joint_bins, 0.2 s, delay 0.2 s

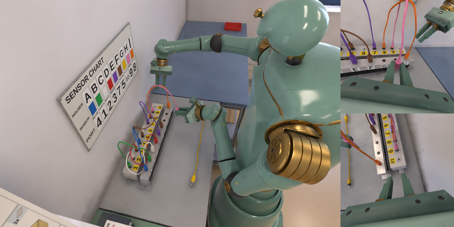R joints 73 47 -67 67 131 -95 -48, 566 -287 133, -1 50 -87, 100 1 0, 24. L joints 19 -6 -63 105 -14 -78 67, 428 -135 126, 84 -34 -42, -37 -93 0, 14. Torso joints 322. Base. Camera 269 549 836, 20 -67 -72, -97 -24 -5

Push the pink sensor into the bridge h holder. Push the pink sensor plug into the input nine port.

137 139 112 151 113 127 147 50 136 126 125 120 131 127 134 1 128 128 128 128
